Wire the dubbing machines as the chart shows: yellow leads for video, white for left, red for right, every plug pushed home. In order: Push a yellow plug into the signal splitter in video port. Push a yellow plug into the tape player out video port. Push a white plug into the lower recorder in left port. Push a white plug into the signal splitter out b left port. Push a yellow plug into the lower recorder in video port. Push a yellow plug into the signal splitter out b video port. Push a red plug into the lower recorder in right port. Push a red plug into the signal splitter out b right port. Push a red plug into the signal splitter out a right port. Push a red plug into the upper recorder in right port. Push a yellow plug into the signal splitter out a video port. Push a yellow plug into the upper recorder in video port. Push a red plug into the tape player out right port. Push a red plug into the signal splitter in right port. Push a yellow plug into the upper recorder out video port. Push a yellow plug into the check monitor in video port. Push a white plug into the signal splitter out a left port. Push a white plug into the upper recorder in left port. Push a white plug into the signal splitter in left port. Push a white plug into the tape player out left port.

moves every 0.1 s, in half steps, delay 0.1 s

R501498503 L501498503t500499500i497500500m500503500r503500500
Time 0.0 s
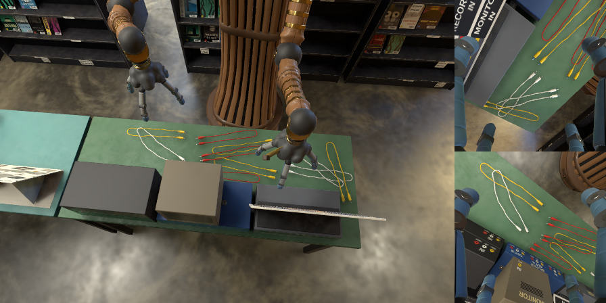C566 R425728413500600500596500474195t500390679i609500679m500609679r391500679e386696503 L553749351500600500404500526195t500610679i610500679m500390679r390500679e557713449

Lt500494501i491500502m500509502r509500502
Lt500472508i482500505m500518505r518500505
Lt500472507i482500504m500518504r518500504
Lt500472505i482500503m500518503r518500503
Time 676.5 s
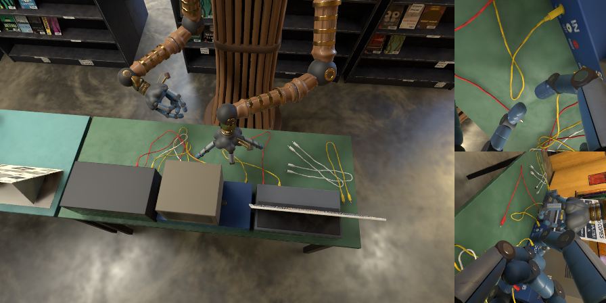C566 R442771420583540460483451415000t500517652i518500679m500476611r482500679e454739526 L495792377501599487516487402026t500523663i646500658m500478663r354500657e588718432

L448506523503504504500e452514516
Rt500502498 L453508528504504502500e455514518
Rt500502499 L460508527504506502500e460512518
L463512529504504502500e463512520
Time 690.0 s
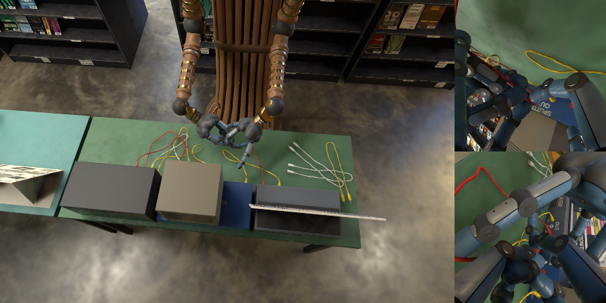C566 R497798395580541456476454415000t500516656i510500679m500476611r490500678e456739525 L499797388433566465567573510005t500513661i620501676m500489661r384500677e561737515

L502498501t500499498i509499494m500503496r490500495
L503500499t500506500i519500488m500494500r480500489
L504500497t500509502i517500489m500489502r479500487
L507496499t500509502i517500487m500488503r481500487
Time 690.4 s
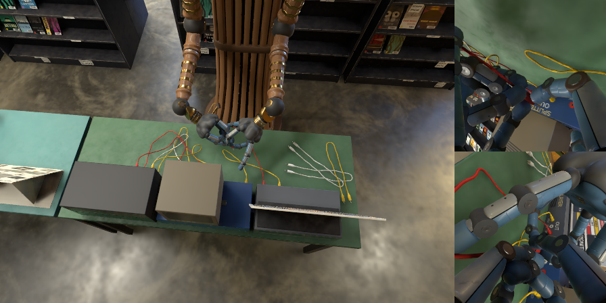C566 R497798395580541456476454415000t500516656i510500679m500476611r490500678e456739525 L500797388433566465567573510010t500516661i632500669m500486660r370500669e561737515

L513490500i512500490m500493502r488500490
L522482504t500501500i508500493
L530478506i503500497
L536476509r497500497
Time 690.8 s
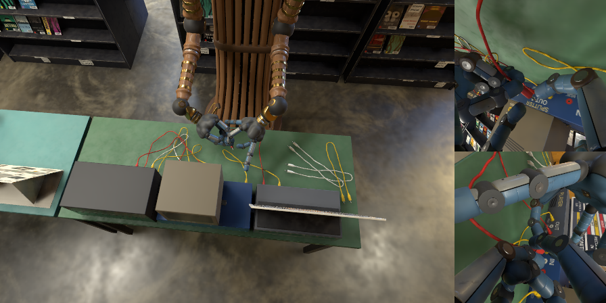C566 R497798395580540456476454415000t500516655i510500679m500476611r490500678e456739525 L503795388433566465567573510026t500523663i646500657m500477663r358500661e561737515

L535474511r497500497
L522484509r497500497
hold
Lr497500497
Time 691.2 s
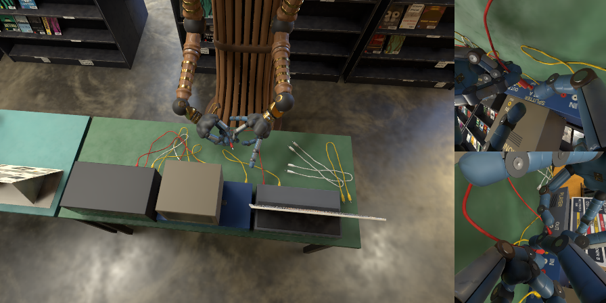C566 R497798395580541456476454415000t500516656i510500679m500476611r490500678e456739525 L509791389433566465567573510026t500522663i646500657m500477663r361500663e560737518

L500498500r497500497
hold
Lr495500496
R502498501502502505500 L509496504501504498500
